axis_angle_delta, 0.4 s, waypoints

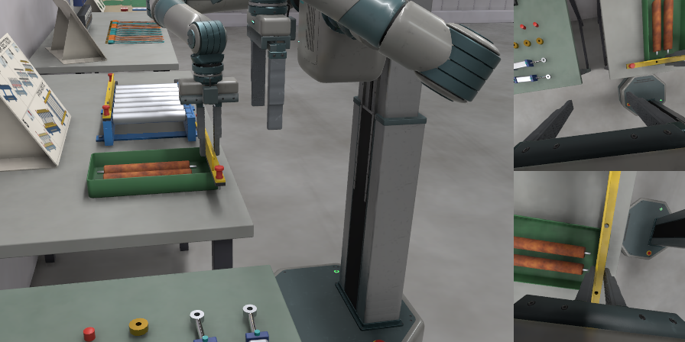R 413 218 74, 0 0 -100, -100 -1 0, 21. L 347 521 257, 0 0 -100, 0 -100 0, 128. Base. Camera 551 1462 544, -18 -90 -39, -98 19 1

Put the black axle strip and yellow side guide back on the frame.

right position: 0.2 -4.4 6.3; rotation: -0.61 -0.79 -0.03 0.1; gripper: 0.1
left position: 0.0 0.0 0.0; rotation: 0.62 -0.79 -0.03 0.1
base: 0.0 0.1 0.0
